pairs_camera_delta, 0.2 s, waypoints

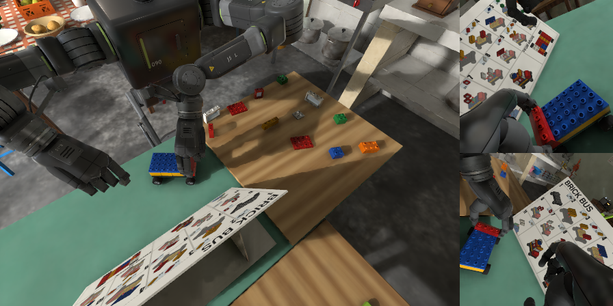R -265 57 478, 1 54 84, 94 28 -19, 35, tips 15 12 112, 15 81 113, 6 43 74, -10 40 66, -22 39 60. L -116 20 617, 1 55 84, 4 -84 55, 57, tips 16 -14 124, 23 -87 126, 6 -86 125, -10 -43 56, -22 -41 51. Base. Camera 592, -1 -55 -84

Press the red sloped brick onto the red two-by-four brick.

R: position x=+0 y=+0 z=+0 rotation rx=+0.1 ry=+0.3 rz=+0.3 grip=-1 thumb thumb_x=+0 thumb_y=+0 thumb_z=+0 index index_x=+0 index_y=+0 index_z=+0 middle middle_x=+0 middle_y=+0 middle_z=+0 ring ring_x=+0 ring_y=+0 ring_z=+0 little little_x=+0 little_y=+0 little_z=+0 | L: position x=+0 y=+5 z=+8 rotation rx=+0.6 ry=-1.4 rz=+1.1 grip=-15 thumb thumb_x=+3 thumb_y=-38 thumb_z=-10 index index_x=-1 index_y=+13 index_z=+0 middle middle_x=+0 middle_y=+25 middle_z=-6 ring ring_x=+0 ring_y=+1 ring_z=+0 little little_x=+1 little_y=+2 little_z=+1 | base forward=+0 left=+0 turn_left=+0.0
